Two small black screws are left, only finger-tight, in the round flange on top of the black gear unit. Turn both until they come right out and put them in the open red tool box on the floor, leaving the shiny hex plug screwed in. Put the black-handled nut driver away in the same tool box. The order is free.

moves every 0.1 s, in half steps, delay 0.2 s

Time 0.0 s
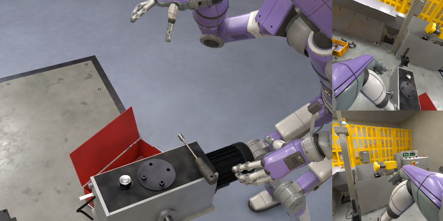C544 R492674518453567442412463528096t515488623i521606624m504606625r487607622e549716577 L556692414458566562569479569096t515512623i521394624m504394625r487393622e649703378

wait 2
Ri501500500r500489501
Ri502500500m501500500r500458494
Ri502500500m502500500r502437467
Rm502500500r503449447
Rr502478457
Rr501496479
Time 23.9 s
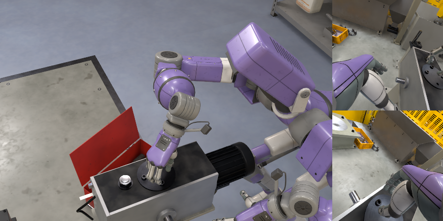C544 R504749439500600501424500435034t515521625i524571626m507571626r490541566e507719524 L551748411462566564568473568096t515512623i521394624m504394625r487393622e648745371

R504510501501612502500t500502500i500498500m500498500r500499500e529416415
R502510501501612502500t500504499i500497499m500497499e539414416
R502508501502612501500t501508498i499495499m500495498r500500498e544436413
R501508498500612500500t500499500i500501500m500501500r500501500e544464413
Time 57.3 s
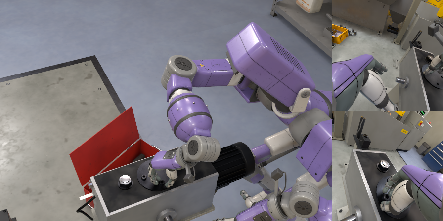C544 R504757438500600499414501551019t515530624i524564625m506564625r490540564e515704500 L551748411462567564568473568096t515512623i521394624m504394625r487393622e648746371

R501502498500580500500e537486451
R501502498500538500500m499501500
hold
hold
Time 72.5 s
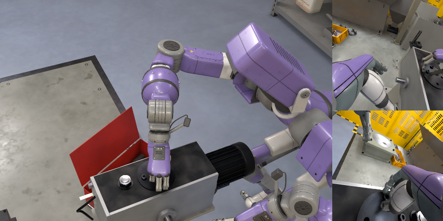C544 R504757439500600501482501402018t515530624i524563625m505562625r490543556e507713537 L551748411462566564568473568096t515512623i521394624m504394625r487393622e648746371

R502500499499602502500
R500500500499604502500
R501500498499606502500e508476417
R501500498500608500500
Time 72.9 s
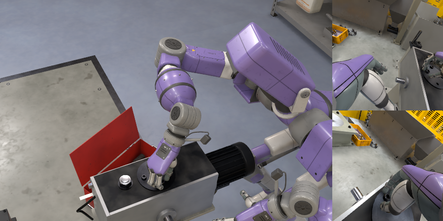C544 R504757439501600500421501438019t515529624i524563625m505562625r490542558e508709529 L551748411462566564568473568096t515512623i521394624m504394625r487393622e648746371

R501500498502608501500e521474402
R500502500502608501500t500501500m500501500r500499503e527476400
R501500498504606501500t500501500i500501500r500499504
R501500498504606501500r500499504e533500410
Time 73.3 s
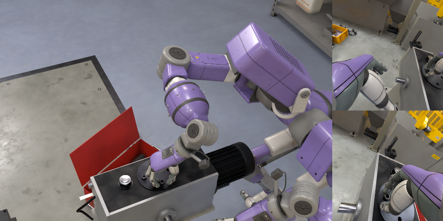C544 R504757439501600499400501501019t515528624i524563625m505562625r490542558e510705515 L551748411462567564568473568096t515512623i521394624m504394625r487393622e648746371

R502502499502608499500m501501501r500500504e539486416
R502500501502608501500i500501501r500500503e543480423
R501500498502608501500e548480429
R501500498500588500500e539486445
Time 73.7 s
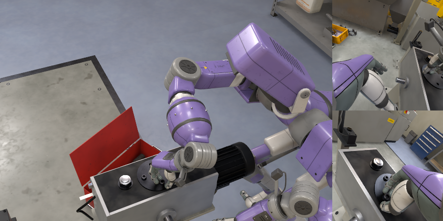C544 R504757438501600499436501577020t515529624i524564625m506564625r490541564e519702493 L551748411462567564568473569096t515512623i521394624m504394625r487393622e648746371

R501500498500552500500
hold
R500500500500502500500
hold
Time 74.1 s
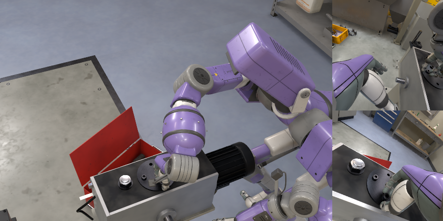C544 R504757438500600499472501596020t515529624i524564626m506564626r490541564e524701486 L551748411462567564568473568096t515512623i521394624m504394625r487393622e648746371

hold
R500500500500496500500t500504500i500495500m500495500r500499502
R498502501500494500500t500505500i500494500
R499502502500482500500i500494500m500494500r500500501
R500502500500464500500i500498500m500499500e488496519
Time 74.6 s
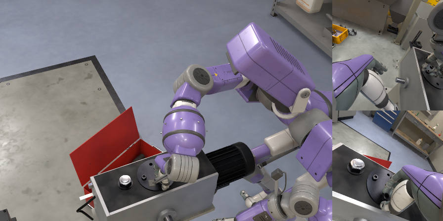C544 R504757438500600500470500595014t515532624i524561626m506561626r490540566e524700486 L551748411462566564568473568096t515512623i521394624m504394625r487393622e648746371

R501502498500434500500t501509497i499495498m500496498r500500499
R500502500500410500500t502517494i498491496m499493496r500500497
R500500500500398500500t502518493i498490496m499491495
R499500502501394498500t501517494i499490496r500500497
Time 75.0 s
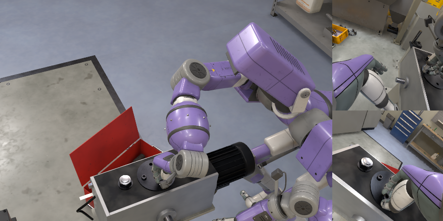C544 R504757438500600500433500575008t516535624i523559625m506558625r490540565e520698493 L551748411462566564568473568096t515512623i521394624m504394625r487393622e648746371

R499500502501392498500t501518493i499489496m500492496r500500497e464502585
R499500502500392500500e458530594
R500500500498396499500m500492497r500500497e457554596
R500500500499396498500
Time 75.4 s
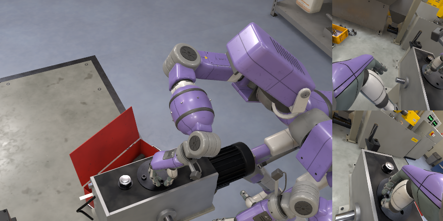C544 R504757439500600500400500507007t516536624i524558625m506557624r490540561e513698510 L551748411462566564568473568096t515512623i521394624m504394625r487393622e648746371

R499500502500396500500t501517494i497491497r500501497
R499500502500394500500
R500500500500394500500t501515494i498491497r500501498
R498500499501394498500t500514495m500493497r500501498e498528556
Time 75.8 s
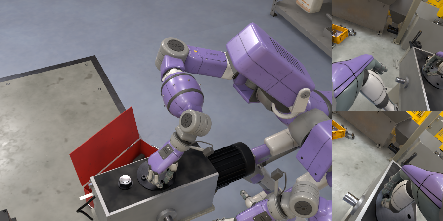C544 R504757439500600501417500444007t516536624i524558625m506558625r490541558e509705525 L551748411462566564568473568096t515512623i521394624m504394625r487393622e648746371

R498500499501398498500t500513495i499491497r500501499
R498500499500400500500i498492497r500501499
R498500499498402499500t500513496i498493498
R498500499500400500500m499494498r500501500
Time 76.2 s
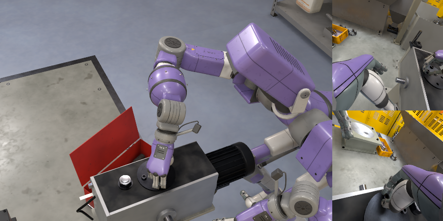C544 R503757439500600501485501401007t515536624i524558625m507557625r490542556e507714537 L551748411462566564568473568096t515512623i521394624m504394625r487393622e648746371

R498500499500396500500
R499500498500396500500t500512496e499522425
R501500498500424500500t500511496m500495497
R501500498500464500500t500510497i499494498m500496498
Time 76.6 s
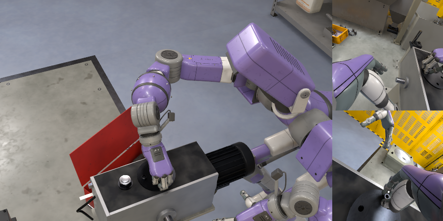C544 R503757439500600500555500416007t516535624i524558626m506557625r490543556e506721527 L551748411462567564568473569096t515512623i521394624m504394625r487393622e648746371

R500500500t499510497i499495498
R500500500501498502500m500497499
hold
Rt499509497m500497499
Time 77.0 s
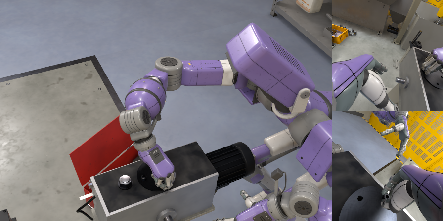C544 R503757439500600500567500426008t516535624i524558625m506557625r490543556e507722522 L551748411462566564568473568096t515512623i521394624m504394625r487393622e648746371

R500500500500502500500t500504498i499498499m500499499
R500500500500504500500t500499500i500501500m500500499
R500500500500514500500t500499500m500501500
R500500500500530500500t500499500i500502500m500502500
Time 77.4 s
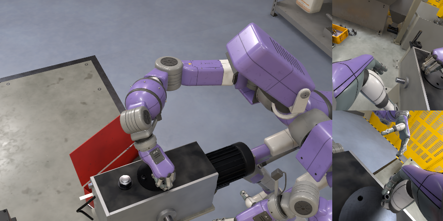C544 R503757439500600500567500426009t516534624i524558625m506557625r490543556e507722523 L551748411462566564568473568096t515512623i521394624m504394625r487393622e648746371

R499500502502556501500t500498500i500502500m500503500
R499500502502584501500t500496500i500504500m500504500e500472563
R501500502500598500500t500497500
R501500502498600499500t500499500
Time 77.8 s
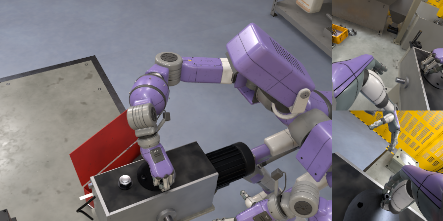C544 R503757439499600502534502406015t516531624i524561625m506561625r490543556e506719531 L551748411462566564568473568096t515512623i521394624m504394625r487393622e648746371

R502500501498596499500i500501500m500502500r500498504
R502500501498596499500i500501500r500499505e503476503
R502500499498598499500r500499505
R502500499500602500500r500499504
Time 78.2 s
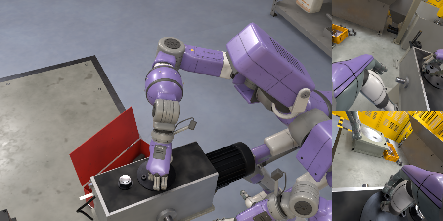C544 R503757439500600501473501404018t515530624i524563625m506563625r490542558e507713537 L551748411462566564568473568096t515512623i521394624m504394625r487393622e648746371

R502498499500606500500r500499503
R501500498499608502500r500499503e508474417
R501500498502606501500
R501500498502606501500r500500502e521476402
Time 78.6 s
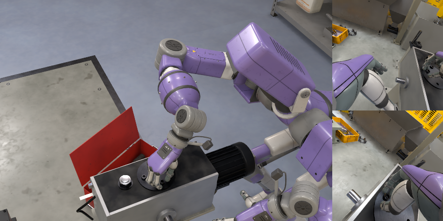C544 R504757439501600500411501455019t516530624i524564625m506564625r490541564e508707525 L551748411462566564568473568096t515512623i521394624m504394625r487393622e648746371

R502500499502606501500t499499500e527478402
R501498498502608501500r500500501
R502500499502608499500e532496412
R502502501502606499500e538486420
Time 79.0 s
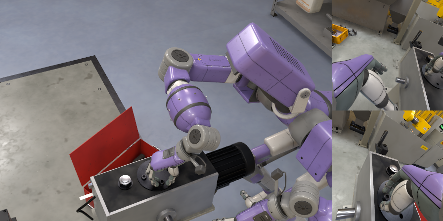C544 R504757438500600499404501529019t515529624i524564625m506564625r490541566e513704505 L551748411462567564568473569096t515512623i521394624m504394625r487393622e648746371

R502500499502606501500e543482423
R501500498502608501500e547484426
R501500498500590500500e541484445
R501498498500552500500
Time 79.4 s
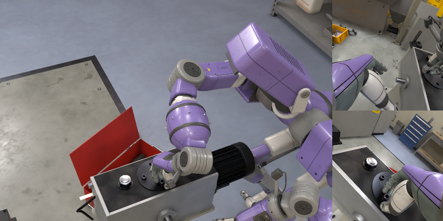C544 R504757438500600500451500587020t515529624i524564625m506564625r490540566e521701490 L551748411462567564568473569096t515512623i521394624m504394625r487393622e648746371

hold
hold
R498500501500496500500t500501500i500499500m500499500
R498500501500492500500t500504500i500495500m500496500
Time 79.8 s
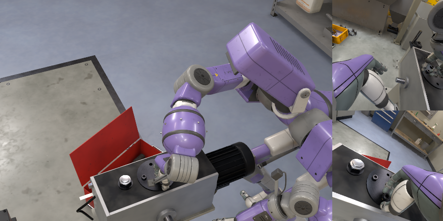C544 R504757438500600500472500596020t515529624i524564625m506564625r490540566e524700486 L551748411462566564568473568096t515512623i521394624m504394625r487393622e648746371

R499500502500482500500
R502500501500464500500t500504500i500495500m500496500e487496521
R500500500500436500500t500504500i499500500m500497500
R500500500500410500500t501500500i499499500m500501500
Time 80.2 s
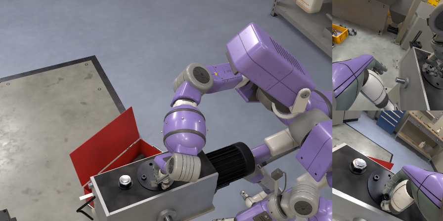C544 R504757438500600500459500591012t515533624i524560626m506560625r490540566e523699488 L551748411462566564568473568096t515512623i521394624m504394625r487393622e648746371

R500498500500396500500t501510497i499494498m500496498r500500499 L500500500
R501500502501396498500t502520492i498489496m500491495r500500497
R501500502501394498500t502524490i498487495m500489495e464502585
R501500502498396499500t501522491m499491496r500500497e456536591
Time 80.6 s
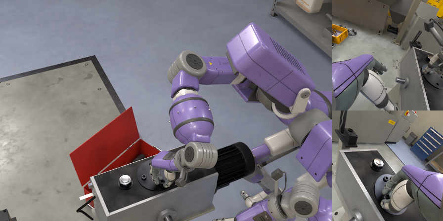C544 R504757438501600500410500543008t516535624i524559625m506558624r490541565e517696501 L551748411462566564568473568096t515512623i521394624m504394625r487393622e648746371

R499498502498394499500i498487495m499490496r500500497e454560601
R499498502500398500500e464568596
R498498501500396500500t501519492i497489496r500500497
R498500501501394498500t501518493i497490496m500491496
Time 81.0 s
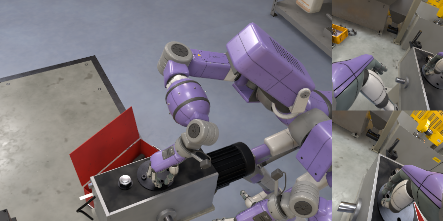C544 R504757439500600501405500470006t516537623i524557625m506558624r490541561e509705520 L551748411462566564568473568096t515512623i521394624m504394625r487393622e648746371

R498500501501396498500t501517494i498491497m500492497r500501497
R496500501499394498500t500516494i498491497m500493497
R496500501499396498500t500515495i498492497r500501498e498528537
R496500501499398498500t500513495i498493497m500494497r500501498
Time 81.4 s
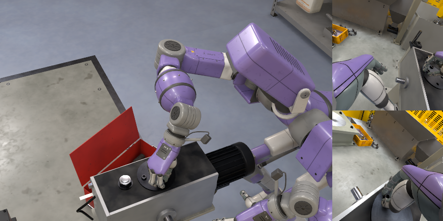C544 R504757439500600501452501412006t516536623i524557625m506558625r490541558e507713535 L551748411462566564568473568096t515512623i521394624m504394625r487393622e648746371

R496500499501402498500t500512496
R496500499501400498500i498493498m500495498r500501499
R497500497501396498500t499513495m500494497
R497500497501398498500
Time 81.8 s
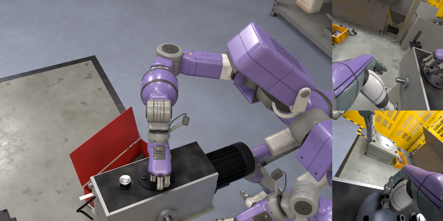C544 R503757439499600501523501403007t516536624i524558625m506558624r490542556e506720533 L551748411462566564568473568096t515512623i521394624m504394625r487393622e648746371

R499500498499426498500
R499500498499468498500
Rt498514495i498491497m500495498
R499498498502500499500
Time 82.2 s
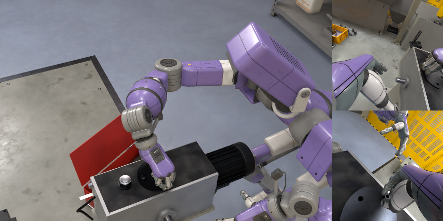C544 R503757439499600499568500426007t516536623i524558626m506557624r490543555e507724523 L551748411462567564568473568096t515512623i521394624m504394625r487393622e648746371

hold
hold
R499500498501504498500t498512496i499493497
R499500498501508498500t499505499i499497499m500498499e499490504
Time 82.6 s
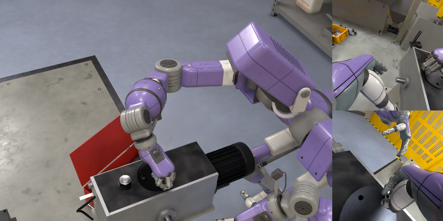C544 R503757439499600500568501427007t516536623i524558626m505558624r490543555e507724522 L551748411462566564568473568096t515512623i521394624m504394625r487393622e648746371

R499500498501520498500t500499500i500501500m500501500
R499500498501536498500
R498500499501566498500t500499500i500502500m500502500
R500500500501592498500t500498500i499502500m500503500
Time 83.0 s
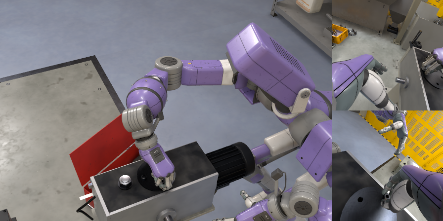C544 R503757439499600500558501418010t516534624i524560626m505559624r490543555e506722526 L551748411462566564568473568096t515512623i521394624m504394625r487393622e648746371

R501498502500604500500t500497500i499503500m500503500e503462559
R504500501500602500500
R504500501498600499500t500499500m500501500
R502500501498600499500t499499500i500502500m500502501r500498505e501486490
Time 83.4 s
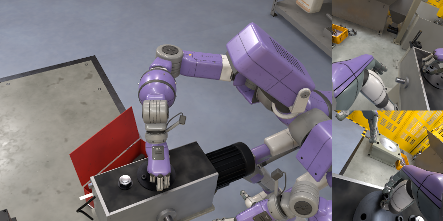C544 R503757439499600502492502400016t516531624i523563626m505562624r490543555e507716536 L551748411462566564568473568096t515512623i521394624m504394625r487393622e648746371

R502500499498604499500r500499505
R502500499498608499500t499499500r500499505
R501500498500610500500m501501500r500499506e506472424
R501500498502608501500i500499499
